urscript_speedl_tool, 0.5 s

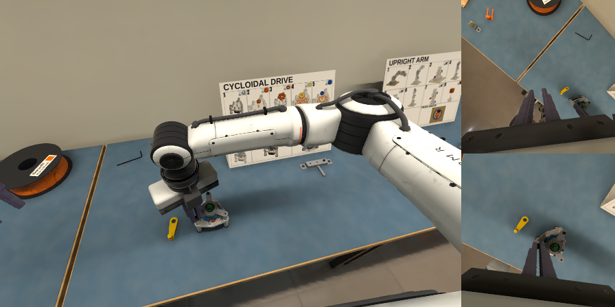R -92 479 216, 0 100 0, 84 0 54, 7. L -346 271 132, 0 100 0, 45 0 89, 21. Base. Head -9 48. Camera 576, 0 74 67, 100 0 0

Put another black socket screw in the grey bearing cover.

speedl(in_tool([0.002, 0.001, -0.006, 0.00, 0.00, 0.00]), a=5) # right
rq_move(227) # right
speedl(in_tool([0.000, 0.000, 0.000, 0.00, 0.00, 0.00]), a=5) # left
rq_move(213) # left
set_base([0.000, 0.000, 0.000])
set_head([0.00, 0.00])
